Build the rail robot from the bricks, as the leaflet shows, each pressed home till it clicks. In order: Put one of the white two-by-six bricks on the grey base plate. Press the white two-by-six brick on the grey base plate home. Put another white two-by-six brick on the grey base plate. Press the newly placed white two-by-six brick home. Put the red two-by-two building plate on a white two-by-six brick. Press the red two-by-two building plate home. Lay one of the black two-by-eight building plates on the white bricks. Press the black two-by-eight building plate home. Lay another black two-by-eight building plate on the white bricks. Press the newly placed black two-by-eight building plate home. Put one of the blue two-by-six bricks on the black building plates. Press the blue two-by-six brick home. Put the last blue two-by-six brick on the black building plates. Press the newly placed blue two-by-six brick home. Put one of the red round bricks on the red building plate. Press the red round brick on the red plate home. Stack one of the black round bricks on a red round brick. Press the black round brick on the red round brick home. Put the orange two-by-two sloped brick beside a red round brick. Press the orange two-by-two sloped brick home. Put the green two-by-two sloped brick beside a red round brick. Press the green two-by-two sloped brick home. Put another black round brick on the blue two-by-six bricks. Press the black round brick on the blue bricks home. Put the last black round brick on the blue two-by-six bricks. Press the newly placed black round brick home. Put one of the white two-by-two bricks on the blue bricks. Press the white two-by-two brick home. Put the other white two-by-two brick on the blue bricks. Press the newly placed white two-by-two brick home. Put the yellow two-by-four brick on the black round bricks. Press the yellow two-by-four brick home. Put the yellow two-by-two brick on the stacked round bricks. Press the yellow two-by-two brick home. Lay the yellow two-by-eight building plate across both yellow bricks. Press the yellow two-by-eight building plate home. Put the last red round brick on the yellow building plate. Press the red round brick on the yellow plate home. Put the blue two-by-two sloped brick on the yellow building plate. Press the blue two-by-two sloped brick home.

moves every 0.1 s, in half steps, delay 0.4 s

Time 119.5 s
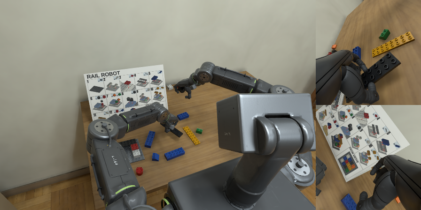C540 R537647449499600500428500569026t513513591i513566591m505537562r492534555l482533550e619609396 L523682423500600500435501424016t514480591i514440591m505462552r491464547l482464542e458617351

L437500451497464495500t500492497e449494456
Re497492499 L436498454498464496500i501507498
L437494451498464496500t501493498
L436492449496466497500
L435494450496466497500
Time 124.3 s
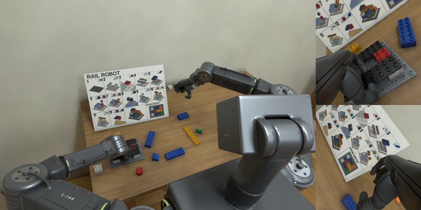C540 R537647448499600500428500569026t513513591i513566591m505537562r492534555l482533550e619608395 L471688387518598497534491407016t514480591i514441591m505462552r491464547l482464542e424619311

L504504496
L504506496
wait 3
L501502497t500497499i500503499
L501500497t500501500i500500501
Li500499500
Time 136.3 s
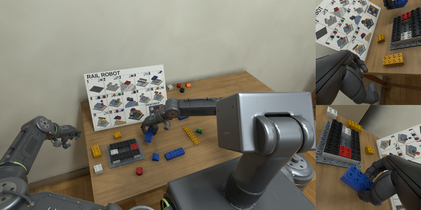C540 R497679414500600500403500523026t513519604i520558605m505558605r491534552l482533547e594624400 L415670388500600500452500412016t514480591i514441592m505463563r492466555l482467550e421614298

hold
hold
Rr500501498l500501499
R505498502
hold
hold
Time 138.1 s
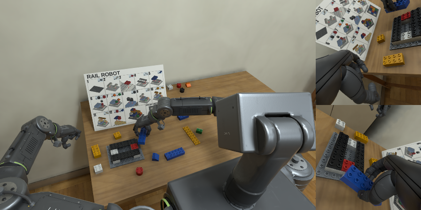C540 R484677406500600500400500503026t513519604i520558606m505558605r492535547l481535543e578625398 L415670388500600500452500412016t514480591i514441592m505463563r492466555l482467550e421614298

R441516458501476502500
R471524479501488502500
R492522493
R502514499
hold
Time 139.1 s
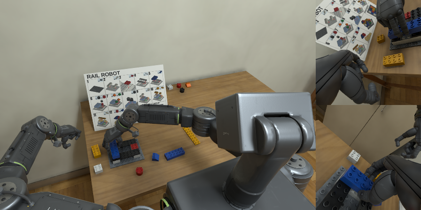C540 R458680390500600500406500467026t513519604i520558606m505558605r492535547l481535543e552630386 L415670388500600500452500412016t514480591i514441592m505463563r492466555l482467550e421614298

R500506496
R502504499
R503502501
hold
R502500499
R500500500
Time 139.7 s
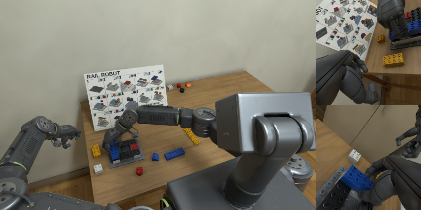C540 R457681389500600500406500467026t513519604i520558606m505558605r492535547l481535543e551630385 L415670388500600500452500412016t514480591i514441592m505463563r492466555l482467550e421614298

R501500497
hold
R504500496
hold
R507502496
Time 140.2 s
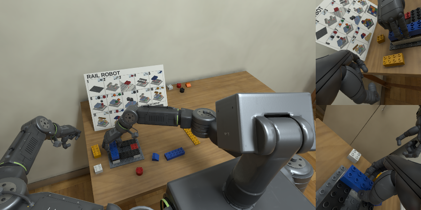C540 R457681390500600500406500467026t513519604i520557606m505558605r492535547l481535543e551631385 L415670388500600500452500412016t514480591i514441592m505463563r492466555l482467550e421614298

R506502499
R505502502
R504502503
R501504502
R500506500
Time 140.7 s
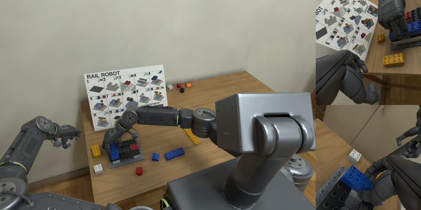C540 R457681389500600500406500467026t513519604i520558606m505558605r492535547l481535543e551631385 L415670388500600500452500412016t514480591i514441592m505463563r492466555l482467550e421614298

R502510499
R503514501 L502498499
R503514501
R503514501
hold
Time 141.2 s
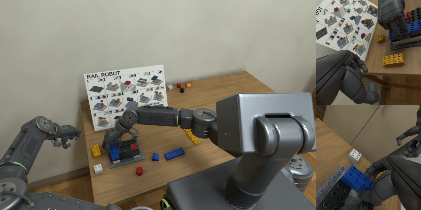C540 R457682389500600500406500467026t513519604i520557606m505558605r492535547l481535543e551631385 L415670388500600500452500412016t514480591i514441592m505463563r492466555l482467550e421614298

hold
R503508501t501514497i499493498m500494498
R503502501t500501500i500500501m500499500
Rt500499500i500501500m500501500
Rt500499500i500501500m500502500
R502498499t500499500i500502499m500502500
R503492496t500498500i500503500m500503500
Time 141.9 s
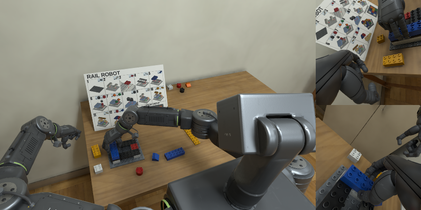C540 R457682390500600500406500467027t513518604i520558606m505558605r492535547l481535543e550631384 L415670388500600500452500412016t514480591i514441592m505463563r492466555l482467550e421614298

R503474496t500494500i500508500m500506500r500499503l501499502
R500456496t500495500i500506500l500499502
R478460491t500497500r500499506l501498505
R459476485l500499503
R459494485t500501500r500499503
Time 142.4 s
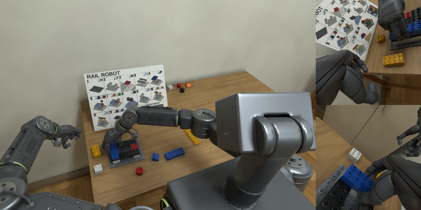C540 R457681390500600500406500467035t513514604i520563606m505562605r492535548l482535543e551631385 L415670388500600500452500412016t514480591i514441592m505463563r492466555l482467550e421614298

R474502488r500500502l500500501
R493506495r500500502l500500501
R504510498
R506516499l500500501
R504522498l500500501
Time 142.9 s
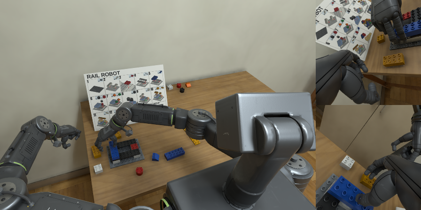C540 R450677388500600500406500467041t513512604i520566605m505566605r492533554l482533547e544628380 L415670388500600500452500412016t514480591i514441592m505463563r492466555l482467550e421614298

R503526496
R501532497l501500501
R499532498
R497526499
R505524502t501502501
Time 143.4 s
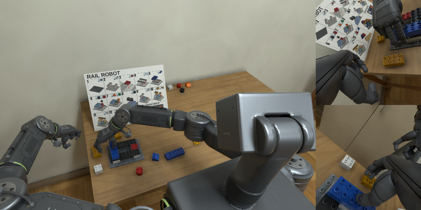C540 R451679388500600500406500467043t512511604i520566605m505566605r492534555l482533549e543630379 L415670388500600500452500412016t514480591i514441592m505463563r492466555l482467550e421614298

R511522504t502503502
R509512504t502504502e515504512
R505498502t503503502
R506480499
R513462495
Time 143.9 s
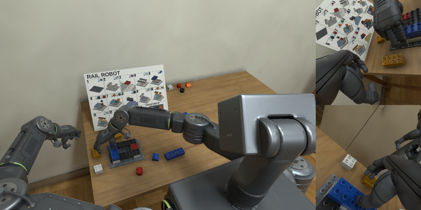C540 R451680387502600501406502467042t511511604i520566605m505566605r492534555l482533550e542630378 L415670388500600500452500412016t514480591i514441592m505463563r492466555l482467550e421614299

R529456490t501500500
R540462482t499499499
R537480484t499498499
R521492489
hold
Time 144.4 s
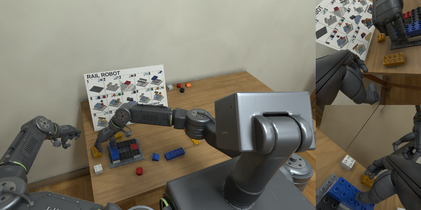C540 R452675387500600500406500467039t514514606i520566605m505566605r492534555l482533550e546627382 L415670388500600500452500412016t514480591i514441592m505463563r492466555l482467550e421614298

hold
hold
hold
hold
hold
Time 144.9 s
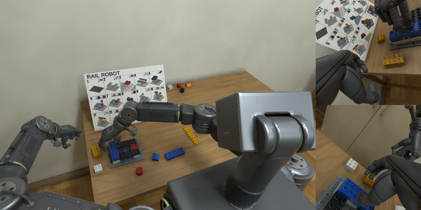C540 R456673385500600500406500467041t513512605i520566605m505566605r492534555l482533550e551626386 L415670388500600500452500412016t514480591i514441592m505463563r492466555l482467550e421614298

Rt499495501i500507500m500503501r500500501
Rt499481499i500522496m500515499r500500510l500499506
Rt500467493i499534490m499530494r498520535l499505524
Rt500465486i498533486m498536488r497556539l495533537
Rt499475487i498522489m498530487r498575519l492567518
Rt499487489i499512492l492566496
Rt500493493l495541482
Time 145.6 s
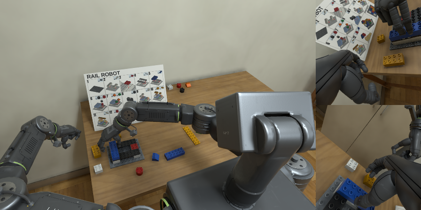C540 R456673385500600500406500467076t512495604i520587602m505581604r491534569l482532558e551626386 L415670388500600500452500412016t514480591i514441592m505463563r492466555l482467550e421614298

Rr500509495l500512490
R508498498i499500500l501503496
R530500501500498500500
R555502503t501501501r500499501l500501499
R590506510498496501500t500503502i500498501m500499500e586504546
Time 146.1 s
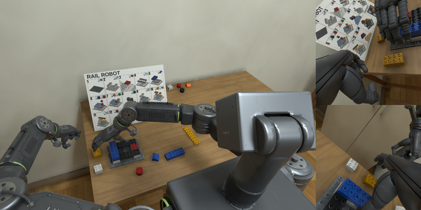C540 R456673385500600500406500467081t512469589i518610590m503610591r489609589l474604572e551626386 L415670388500600500452500412016t514480591i514441592m505463563r492466555l482467550e421614298

R617510515499494503500t500502502i500498502m500498502r500498502l500500499e614504552
R637510514t500503502m500499501l500500501
R648512509498494501500t500500501m500499502r500498501l500499501
R651512507497494499500t500501501i500498501m500499500
R651516507497494499500t500506504i500496502m500497501r500498501l501499502
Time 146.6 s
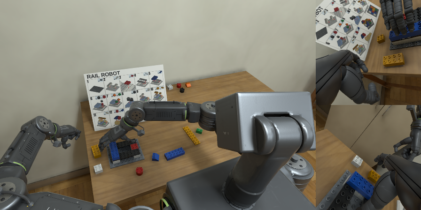C540 R468674387499600500406499465081t513471591i517608591m503610591r489610589l475604571e564627393 L415670388500600500452500412016t514480591i514441592m505463563r492466555l482467550e421614298

R650518509497494499500t500501501i500499501m500499501r500499501e639512504
R649520510497494499500t500503502i500497502m500498501r500498502l501499502e636506494
R644520510497494499500t500498499i500500501m500499501e633504484
R638520511497494499500t500501501i500499501l500499501e622506476
R617518510497494499500t500506504i500496502m500498501e601506474
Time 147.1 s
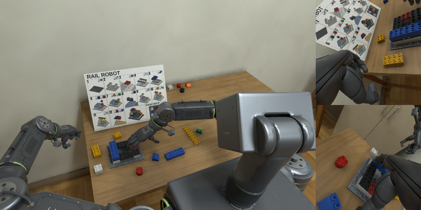C540 R498677389497600500408498461081t513475594i517605593m503607593r489607591l475603573e594629399 L415670388500600500452500412016t514480591i514441592m505463563r492466555l482467550e421614298

R592514510t500499500i500498501m500501500
R556508505499496498500t500504502i500496502m500499501l500501499
R530504503t500497498i500502499
hold
R504500498500500500500t500497498
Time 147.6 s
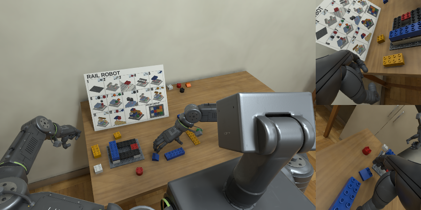C540 R525681392497600499409497458081t513477596i517602595m503605594r489605592l476600576e619630395 L415670388500600500452500412016t514480591i514441592m505463563r492466555l482467550e421614298

hold
hold
R502514499
R504528498
R504540498
R504544498
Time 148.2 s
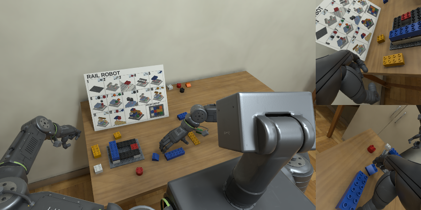C540 R528681392497600499410497457081t513474594i517604594m503605595r489605592l475601575e622630394 L415670388500600500452500412016t514480591i514441592m505463563r492466555l482467550e421614298

R504544498
R504538498t500501501i500498502m500498502r500497502l501497503
R504528498t500504503i500496504m500496504r500495504l501495504
Ri500495504m500495504l501495504
R502506499i500493504m500495503r500495503l500496504
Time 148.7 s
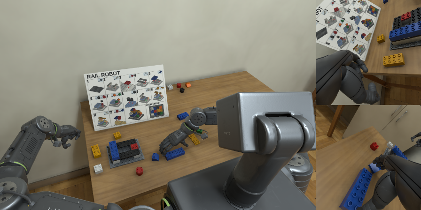C540 R528688392497600499410497457081t513474594i517604594m503605595r489605592l475601575e621633393 L415670388500600500452500412016t514480591i514441592m505463563r492466555l482467550e421614298

Rt500502502i500492505m500494504r500495503l500496504
Rt500502501m500495503r500495503l500495504
Rt500503502i500493504m500495503r500496503
Rt500504502i500497501m500494503r500496503l500494504
R504498498t500499500m500495503r500495503
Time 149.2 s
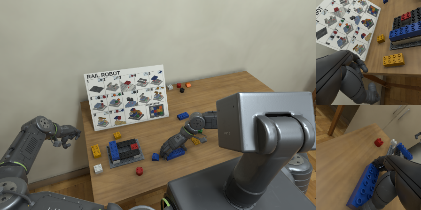C540 R529693392497600499410497457081t513478597i517597599m503599600r489599597l476596580e621635393 L415670388500600500452500412016t514480591i514441592m505463563r492466555l482467550e421614298

R504492498t500499499m500495502r500494502
R504484498m500495501r500494501l500498501
R503472496m500495500r500495501l500498501
R501464497m500495500r500494500l500499501
R500458500i501501499m499500500
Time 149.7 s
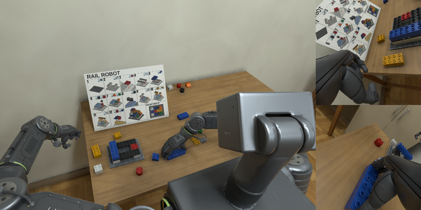C540 R529693392497600499410497457081t513479598i517594602m503591605r489592601l476588586e621635393 L415670388500600500452500412016t514480591i514441592m505463563r492466555l482467550e421614298

R500456500t500505502i501497501m500499500l500497502e501474506
R500462500t500510505i500495502e498478505
R500470500t500511505i500495502m500497501
R502482499i500497501
Rt500493497i500499500m500495500r500494500l500497502
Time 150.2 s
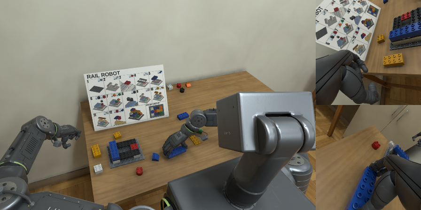C540 R529686392497600499410497457081t513478597i517589604m503587605r490583602l476586587e622632393 L415670388500600500452500412016t514480591i514441592m505463563r492466555l482467550e421614298

R502496499t500491496i500500499l500496502
Ri500501499m500496500r500494500
Rm500495500r500494500l500497501
Rm500495500r500494500l501496501
Rt500498499i500503498m500495500r500494500
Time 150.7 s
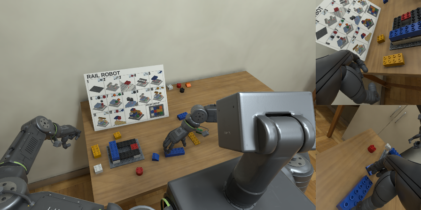C540 R529682392497600499410497457081t513485601i517581607m503582606r490580602l476581589e622630394 L415670388500600500452500412016t514480591i514441592m505463563r492466555l482467550e421614298

Rt500495497i500508498m500495500r500495500l500493501
Rm500495500r500495500l500493501
Rt500497498m500495500r500495500l500494500
Rm500495500r500495500l500495500
Rm500495500r500495500l500496500
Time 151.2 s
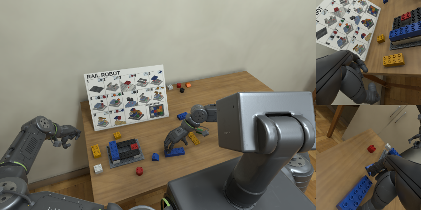C540 R528682392497600499410497457081t513479598i517579607m503575606r490571602l477575591e622630394 L415670388500600500452500412016t514480591i514441592m505463563r492466555l482467550e421614298

Rm500495500r500495500l500495500
Rm500494500r500495500l500495500
Rm500494500r500495500l500495500
Rm500494500r500496500l500495500
Rm500494500r500496500l500495500
